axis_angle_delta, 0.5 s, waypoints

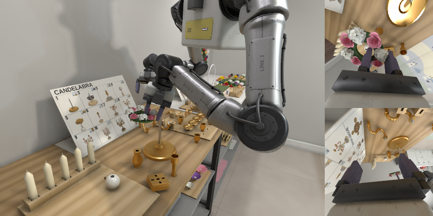R 222 -255 201, 28 49 -82, -86 50 0, 94. L 301 113 219, 27 -12 -96, -88 37 -30, 34. Base. Camera 484 715 473, -32 -88 -34, -94 33 2

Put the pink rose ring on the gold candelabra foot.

right position: 0.0 0.0 0.0
left position: -10.7 -7.3 -1.0; rotation: -0.29 -0.92 -0.27 2.7; gripper: 2.8
base: 0.0 0.0 0.0
